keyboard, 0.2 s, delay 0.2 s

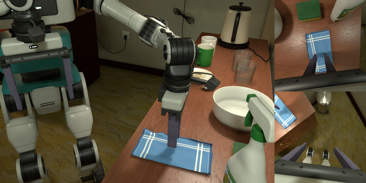R -243 350 551, 1 100 -1, -92 1 -39, 120. L 103 466 525, 2 100 -1, -33 0 -94, 30. Camera 1315, 0 51 86, 100 0 0

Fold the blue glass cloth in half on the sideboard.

R> d38 f10 w9 k3 q5 l4 x72 L> d20 r6 w5 k2 l5
